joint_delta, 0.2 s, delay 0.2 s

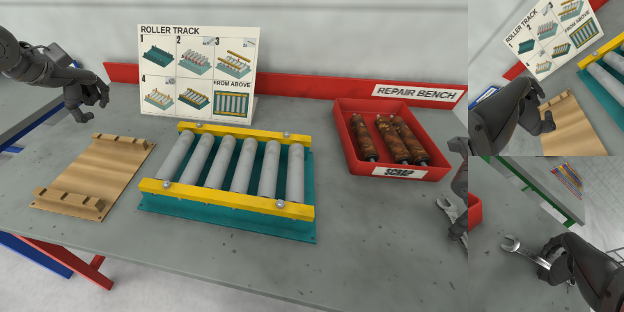R joints 120 61 -123 114 70 -100 143, 445 -397 7, 2 1 -100, -2 -100 -1, 31, tips 15 24 124, 24 70 125, 6 69 125, -10 40 66, -21 39 60. L joints 138 77 -113 100 86 -69 24, 520 428 172, 0 0 -100, -100 -1 0, 17, tips 17 -24 107, 17 -70 108, 7 -43 74, -10 -40 66, -21 -39 59. Torso joints 181. Base. Camera 161 18 457, 69 16 -71, 20 -98 -3

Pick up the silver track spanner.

R495499499499497504502498t500502500i500498500m501498500r500500500l499500500 L500499500499500500500501t501500500i500500500m500500500r500500499l500500500 B500500500
